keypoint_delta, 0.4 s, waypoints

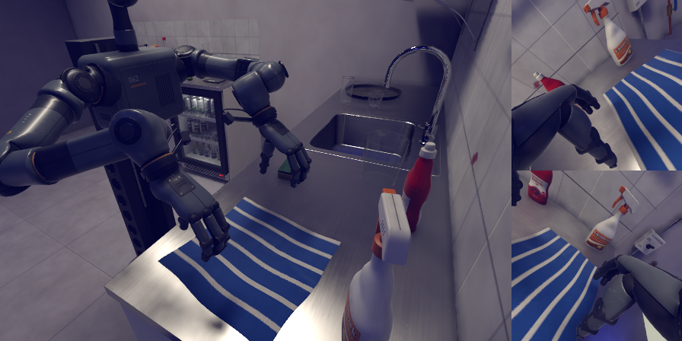R -112 359 375, 0 100 -1, 80 0 -60, 80, tips 17 -9 123, 27 88 125, 6 87 125, -16 87 121. L 53 352 573, 0 100 0, -80 1 60, 81, tips 17 9 123, 27 -88 125, 6 -89 125, -16 -86 121. Camera 475, -2 51 86, 100 3 0

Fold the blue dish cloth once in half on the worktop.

R516561482509501499494499502t500500500i500492500m500492500r500492500 L488558451510500497492498501t500500501i500508500m500511500r500508500
